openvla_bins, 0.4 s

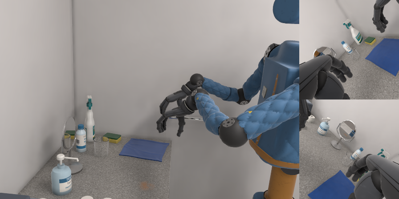R 112 79 1537, -14 95 26, -99 -12 -11, 55, tips 17 12 124, 27 83 125, 6 84 124, -16 84 121. L 95 139 1321, -13 93 33, 87 27 -41, 57, tips 17 -9 124, 27 -83 125, 6 -83 125, -16 -84 121. Camera 737, 5 -96 -28

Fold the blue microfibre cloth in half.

54 126 112 127 110 134 149 128 118 129 128 133 128 128 130 128 128 128 128 108 119 146 132 160 147 150 128 128 128 128 127 128 128 128 128 128 128 128
